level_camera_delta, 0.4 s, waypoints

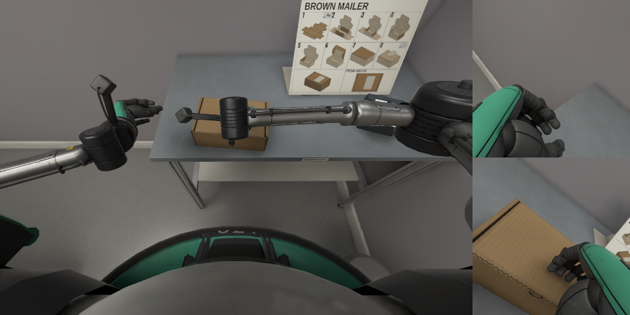R -9 423 335, 0 100 8, 9 -8 99, 65, tips 15 8 125, 21 86 125, 4 88 126, -13 86 122, -28 89 109. L -230 359 370, 46 51 73, 87 -8 -49, 14, tips 15 -32 124, 21 -61 125, 4 -61 125, -12 -61 122, -28 -64 109. Base. Head 0 57. Camera 515, 0 87 50, 100 0 0

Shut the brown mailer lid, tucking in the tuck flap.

R500512500500500500499t500500500i500500500m501499500r500500500l500500500 L500500500500500500500t500500500i500499500m500500500r500500500l500500500 B500500500
